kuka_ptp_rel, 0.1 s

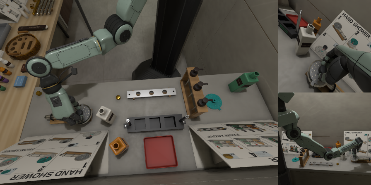R joints 17 37 65 34 -87 -64, 736 -73 876, 0 0 -100, 64 77 0, 31, tips 20 30 149, 31 79 150, 8 79 150, -13 49 79. Torso joints 654. Base. Camera 676 273 1468, -30 -24 -92, -57 82 -3

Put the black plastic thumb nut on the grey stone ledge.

GRIP(24.9)
SET_thumb({thumb_x 0.1, thumb_y -4.1, thumb_z -0.9})
SET_index({index_x 0.0, index_y -1.7, index_z 0.0})
SET_middle({middle_x 0.0, middle_y -1.8, middle_z 0.0})
